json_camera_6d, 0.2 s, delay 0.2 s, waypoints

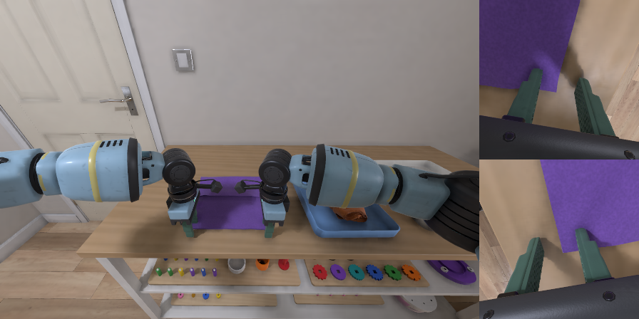R 82 199 472, -2 87 49, 0 -49 87, 36. L -141 198 474, 2 87 49, 0 49 -87, 36. Base. Head 0 32. Camera 1196, 0 -85 -53
{"right": {"position": [0.082, 0.199, 0.472], "rotation": [-1.000, -0.017, -0.005, 0.004, -0.491, 0.871], "gripper": 0.036}, "left": {"position": [-0.141, 0.198, 0.474], "rotation": [1.000, -0.013, -0.013, -0.005, 0.489, -0.872], "gripper": 0.036}, "base": [0.000, 0.000, 0.000], "head": [0.000, 0.559]}

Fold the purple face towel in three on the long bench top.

{"right": {"position": [0.082, 0.213, 0.453], "rotation": [-1.000, -0.017, -0.007, 0.002, -0.489, 0.872], "gripper": 0.035}, "left": {"position": [-0.142, 0.212, 0.455], "rotation": [1.000, -0.013, -0.013, -0.005, 0.485, -0.875], "gripper": 0.036}, "base": [0.001, 0.000, 0.000], "head": [0.000, 0.566]}
